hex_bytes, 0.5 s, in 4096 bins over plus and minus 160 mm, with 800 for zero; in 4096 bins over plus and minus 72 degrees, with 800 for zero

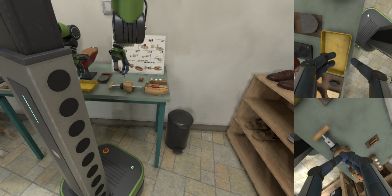R -140 349 801, 15 99 8, 60 -15 79, 0, tips 0 -10 145, 12 0 143, -12 12 147. L -393 364 750, 1 98 17, 0 17 -98, 36, tips 0 27 145, 12 -25 146, -12 -26 146. Base. Camera 1265, 1 56 83, 100 -2 0

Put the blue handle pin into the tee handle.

91F6889188297FB5C3FFF8008008008008008008008008007FC7FF801800800800B78800800800800800800800800800800800800
